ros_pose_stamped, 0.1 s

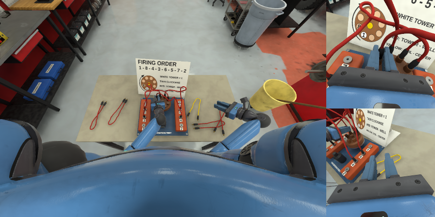R 432 -349 222, 65 61 -45, 68 -73 0, 23. L 545 48 133, 93 12 -34, 13 -99 0, 14. Base. Head 0 63. Camera 93 0 832, 45 0 -89, 0 -100 0
right_pose: {position: {x: 0.4317, y: -0.3490, z: 0.2223}, orientation: {x: -0.791, y: -0.313, z: -0.490, w: 0.193}}
right_gripper: {position: 0.0230}
left_pose: {position: {x: 0.5451, y: 0.0477, z: 0.1332}, orientation: {x: -0.815, y: -0.054, z: -0.575, w: 0.037}}
left_gripper: {position: 0.0138}
base: {forward: 0.0000, left: 0.0000, turn_left: 0.000}
head: {pan: 0.000, tilt: 1.099}

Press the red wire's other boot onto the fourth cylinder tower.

right_pose: {position: {x: 0.4322, y: -0.3489, z: 0.2221}, orientation: {x: -0.791, y: -0.313, z: -0.490, w: 0.193}}
left_pose: {position: {x: 0.5454, y: 0.0481, z: 0.1294}, orientation: {x: -0.817, y: -0.054, z: -0.572, w: 0.038}}
left_gripper: {position: 0.0000}
base: {forward: 0.0000, left: 0.0001, turn_left: 0.000}
